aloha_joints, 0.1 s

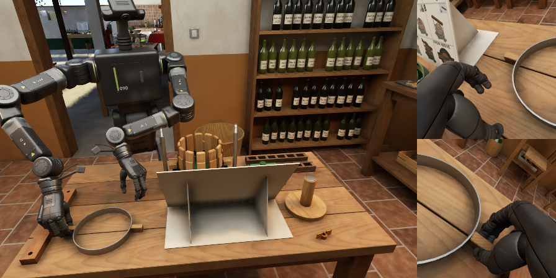R joints 84 49 -121 83 42 -28 84, 565 -310 21, 2 14 -99, 99 -15 0, 11, tips 18 32 124, 23 59 125, 6 56 124, -9 40 61, -21 40 55. L joints 68 -3 -94 75 29 -91 127, 505 -92 63, 16 -18 -97, -78 -63 -1, 58, tips 15 -10 124, 24 -83 125, 6 -83 126, -10 -40 66, -21 -39 60. Torso joints 299. Base. Camera 1309 -68 664, -84 30 -45, 35 94 -2
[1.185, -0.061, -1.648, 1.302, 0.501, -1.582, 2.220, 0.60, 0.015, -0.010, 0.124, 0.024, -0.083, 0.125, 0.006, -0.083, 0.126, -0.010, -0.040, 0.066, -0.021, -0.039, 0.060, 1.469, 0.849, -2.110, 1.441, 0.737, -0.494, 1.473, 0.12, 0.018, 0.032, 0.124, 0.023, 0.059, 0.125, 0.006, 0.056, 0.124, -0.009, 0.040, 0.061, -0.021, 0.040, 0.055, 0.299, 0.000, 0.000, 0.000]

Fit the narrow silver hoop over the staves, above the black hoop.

[1.185, -0.061, -1.648, 1.302, 0.501, -1.582, 2.220, 0.60, 0.015, -0.011, 0.125, 0.024, -0.083, 0.125, 0.006, -0.083, 0.126, -0.010, -0.040, 0.066, -0.021, -0.039, 0.060, 1.490, 0.874, -2.143, 1.471, 0.758, -0.430, 1.386, 0.00, 0.021, 0.073, 0.101, 0.020, 0.035, 0.114, 0.004, 0.036, 0.113, -0.010, 0.040, 0.060, -0.021, 0.040, 0.055, 0.299, 0.000, 0.000, 0.000]
